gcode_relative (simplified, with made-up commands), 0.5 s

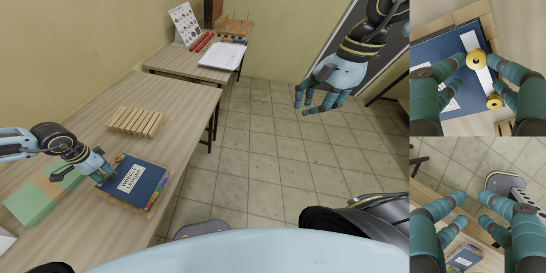R 358 -349 315, 0 0 -100, -99 -17 0, 12, tips 18 -21 131, 19 8 131, -19 8 131, -19 -21 131. L 383 317 77, 0 0 -100, 78 63 0, 21, tips 19 17 130, 19 -21 133, -19 -28 131, -19 28 131. Base. Camera 126 -13 571, 58 -10 -80, -18 -98 0

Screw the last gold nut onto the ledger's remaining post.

T1 G91 G1 X0.0 Y0.0 Z0.0 A0.0 B0.0 C0.0 S12.6
T2 G91 G1 X-9.7 Y-2.8 Z-0.7 A-0.1 B0.1 C-30.8 S6.4
